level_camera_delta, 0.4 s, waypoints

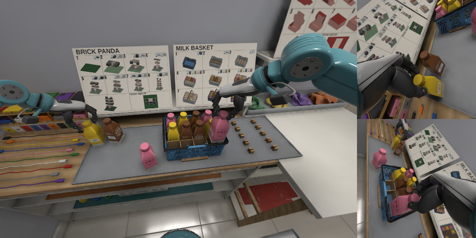R 156 272 306, 1 100 0, -76 1 66, 22, tips 16 29 124, 22 66 125, 4 66 125. L -399 371 360, 0 100 0, -59 0 -81, 47, tips 15 -16 124, 21 -78 125, 4 -78 125. Camera 513, 0 69 72, 100 0 0

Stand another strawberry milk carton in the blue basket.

R501528501500500500485t504529489i498480493m501490496 L500500500t500500500i500500500m500500500
